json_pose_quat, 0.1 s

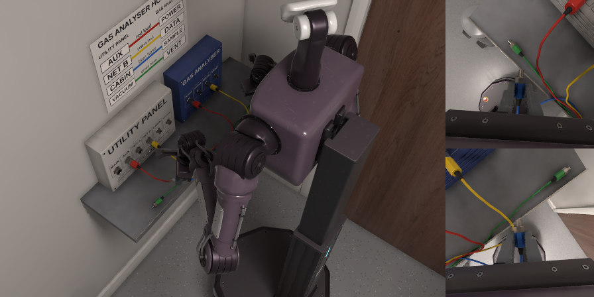R 352 -267 135, 19 -12 -97, -51 -86 1, 16. L 339 179 135, 18 16 -97, 65 -76 0, 15. Base. Camera -293 791 1531, 35 -47 -81, -79 -61 1
{"right": {"position": [0.352, -0.267, 0.135], "rotation": [0.033, 0.959, -0.261, 0.109], "gripper": 0.016}, "left": {"position": [0.339, 0.179, 0.135], "rotation": [0.043, -0.932, -0.341, -0.114], "gripper": 0.015}, "base": [0.000, 0.000, 0.000]}

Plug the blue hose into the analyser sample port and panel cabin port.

{"right": {"position": [0.360, -0.252, 0.138], "rotation": [0.025, 0.971, -0.215, 0.106], "gripper": 0.000}, "left": {"position": [0.345, 0.160, 0.137], "rotation": [0.038, -0.946, -0.300, -0.115], "gripper": 0.000}}
